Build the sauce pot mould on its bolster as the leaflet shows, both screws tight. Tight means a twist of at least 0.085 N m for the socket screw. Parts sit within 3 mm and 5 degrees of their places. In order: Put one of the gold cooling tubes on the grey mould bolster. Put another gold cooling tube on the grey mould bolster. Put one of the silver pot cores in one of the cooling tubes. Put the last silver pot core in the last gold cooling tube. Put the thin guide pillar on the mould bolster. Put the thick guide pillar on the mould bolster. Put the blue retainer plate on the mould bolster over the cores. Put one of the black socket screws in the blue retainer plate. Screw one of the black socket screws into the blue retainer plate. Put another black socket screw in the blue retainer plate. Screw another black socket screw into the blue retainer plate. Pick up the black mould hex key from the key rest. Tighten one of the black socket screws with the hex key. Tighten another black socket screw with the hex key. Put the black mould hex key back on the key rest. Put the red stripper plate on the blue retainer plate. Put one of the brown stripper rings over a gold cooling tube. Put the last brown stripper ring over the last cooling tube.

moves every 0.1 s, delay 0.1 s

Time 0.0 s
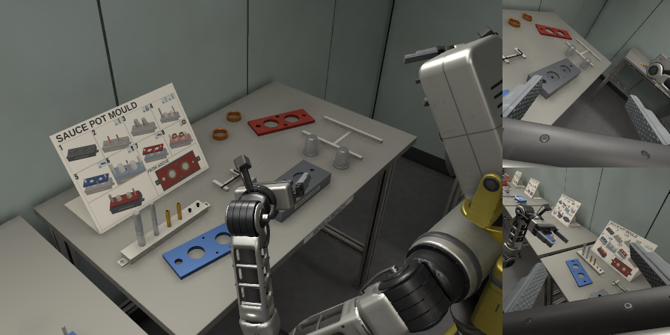C537 R586619485402516486481460589110e639675522 L514663453534530589592470476110e508712377

hold
R500497500 L500497500
R500490500e500490500 L500490500e500491500
R500482500e500482500 L500482500e500482500
R500477500e500477500 L500476500e499477500
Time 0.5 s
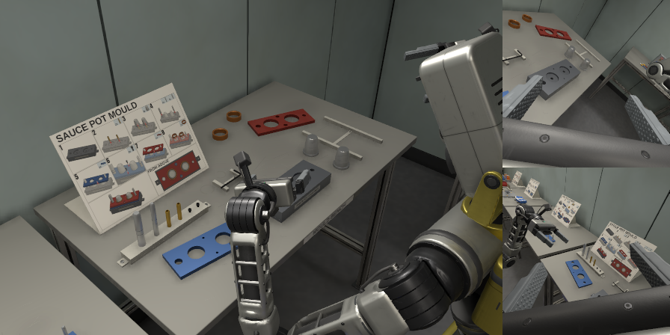C537 R586615485402516486481460590110e639673522 L513660453534530589592470475110e508710377

R500475500e500475501 L500475500e498476501
R500476500e500476500 L500477500e499477501
R500481500e500482500 L500482500e502481499
R500490500e501491499 L500490500e504488498
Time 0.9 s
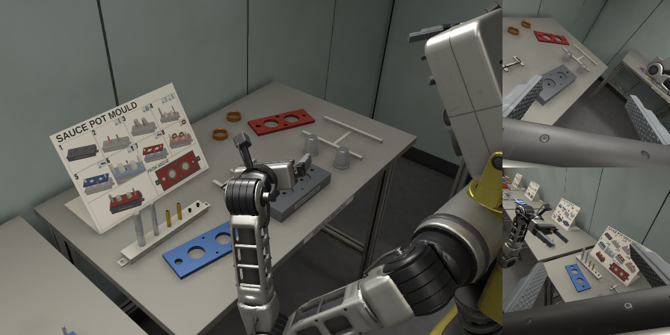C537 R586605485402516486481460589110e639663523 L514649453534530589592470476110e507700377

hold
hold
hold
hold
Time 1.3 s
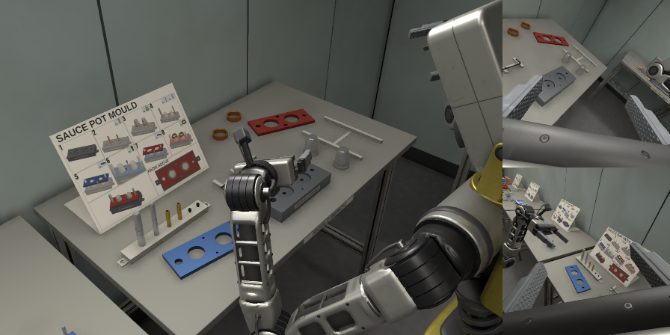C537 R586604485402516486481460590110e639661522 L514648453534530589592470475110e508697377

hold
B500500496
B500500487
B500500474
L501500501 B500500461
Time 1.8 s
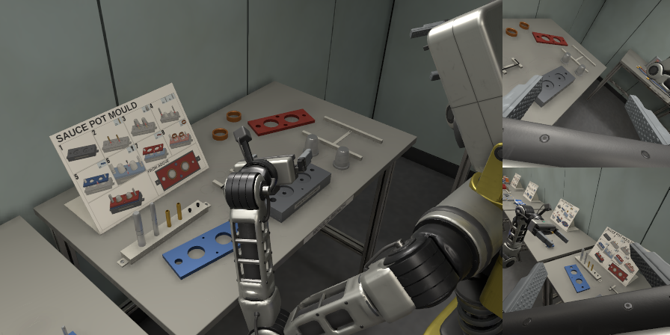C537 R587604485402516488482460590110e641660522 L514648454535530589592470474110e508697378

R501500500 B500500450
R501500500 B500500441
R501500500 B500500433
B500500427
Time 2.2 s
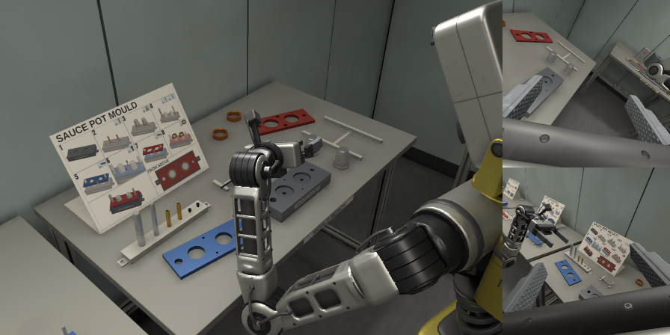C537 R600604488401516502495460591110e658660517 L523648468547530583587470461110e506697394

R501500500 B500500425
L501500500 B500500424
B500500426
B500500430
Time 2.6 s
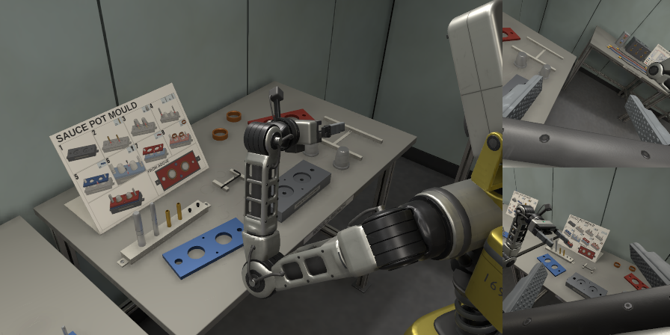C537 R619604489404516524516460590110e682660504 L540648487565530570576470443110e506697418

B500500437
B500500445
L499499500 B500500455
B500500467
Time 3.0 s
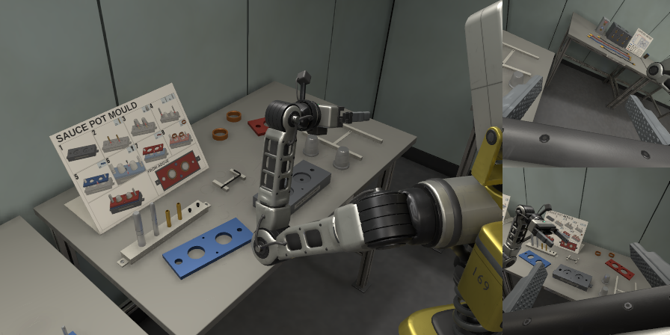C537 R636604487411516542533460586110e701660489 L558648500577530556564470429110e511697439

R499500501 L499500500 B500500480
hold
L498500499 B506500499
R499500500 B516500501
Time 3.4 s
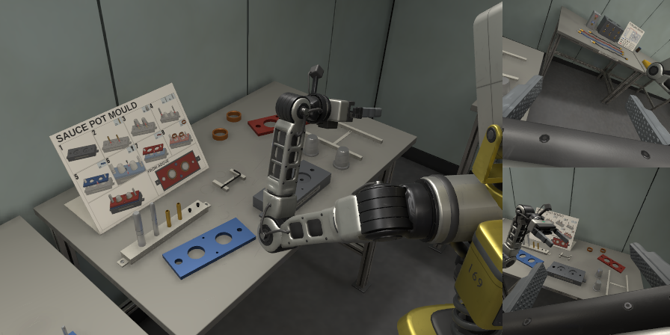C537 R642604485414516548538460583110e706661483 L565648504581530551559470425110e514697446

B528500500
B538500500
B547500500
B554500500
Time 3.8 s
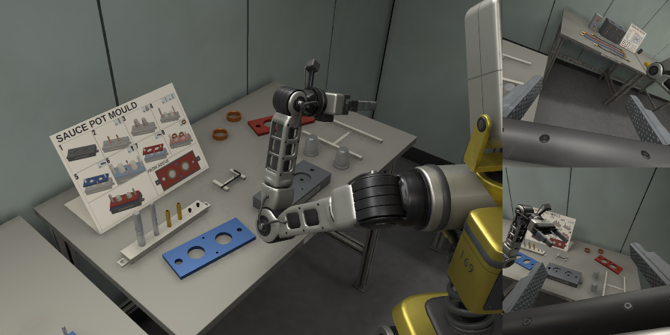C537 R640604495414516548538460583110e705660494 L563648514580530551559470425110e513697456

B560500500
B564500500
B566500500
B567500500
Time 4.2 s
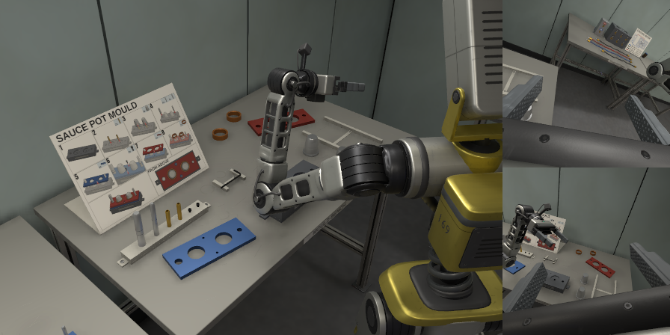C537 R638604521414516548538460583110e703660519 L561648539580530551559470425110e510697481

B566500500
B563500500
B558500500
B552500500
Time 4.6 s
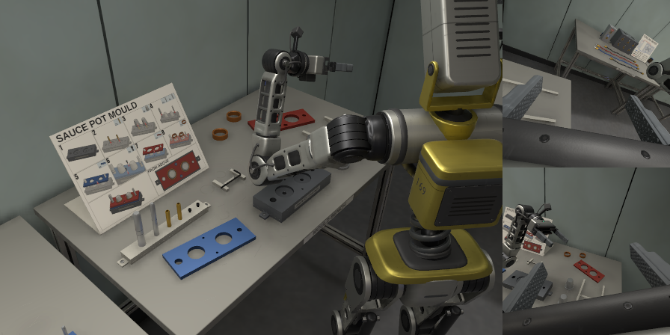C537 R635604550414516548538460583110e700660548 L558648568580530551559470425110e508697510

B544500500
B535500500
B525500500
B514500500
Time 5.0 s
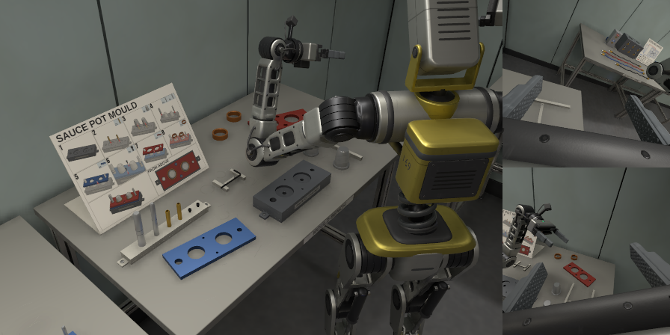C537 R633604570413516547538460583110e698661567 L556648588580530551559470425110e506697530

B505500502
B500500507
B499500515
B500500524
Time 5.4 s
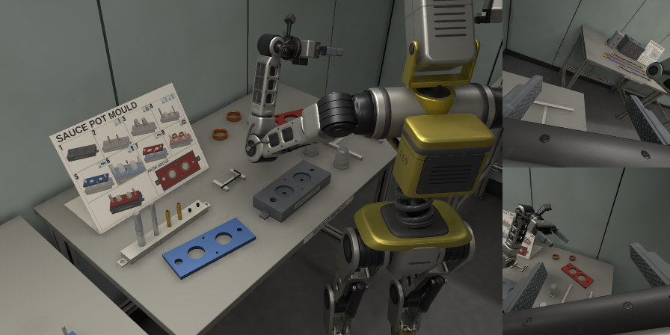C537 R632604573413516547537460584110e697661572 L555648590580530552560470425110e505697532

R499500501 B500500533
B500500541
B501500549
L499500500 B501500556
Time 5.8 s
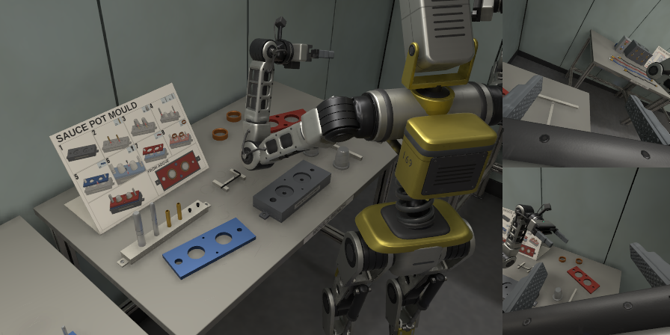C537 R624604575409516538530460587110e689660580 L546648585575530559566470431110e502697522

B500500562
L499500499 B500500568
B500500573
R499500500 B500500576
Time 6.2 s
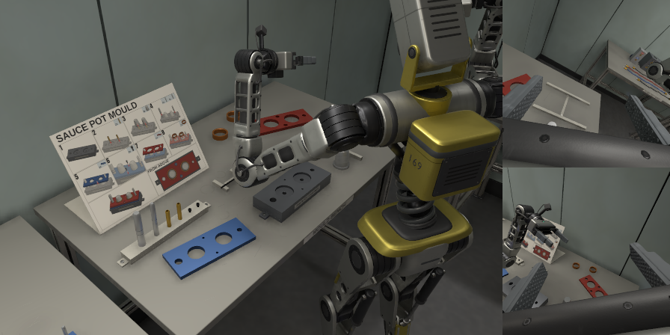C537 R608604577404516521513460591110e671660594 L529648572563530572578470445110e497697503

B500500579
B500500581
B500500583
B500500582
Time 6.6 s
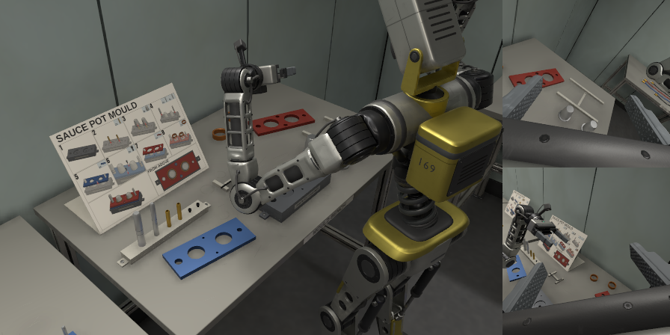C537 R587604575401516498491460591110e645660606 L512648552544530585589470465110e497697477

B500500581
B500500579
B500500576
B500500572
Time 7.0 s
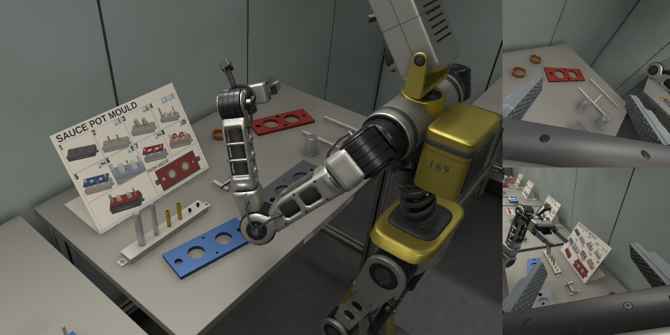C537 R567604568405516474469460586110e615660612 L500648527522530593595470487110e504697451

B500500567
B500500561
B500500554
B500500547
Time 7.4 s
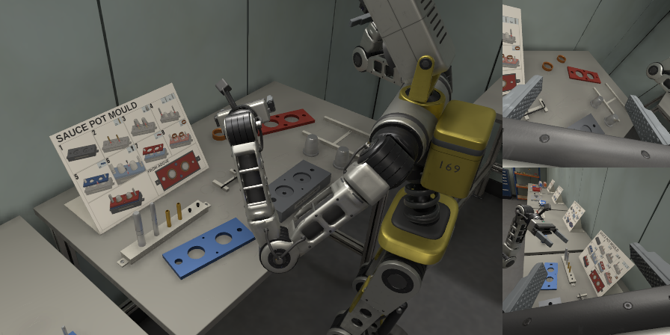C537 R552604558412516455452460578110e590660611 L494648504503530595595470507110e514697431

L500500501 B500500540
R501500501 B500500532
L500500501 B500500523
B500500513
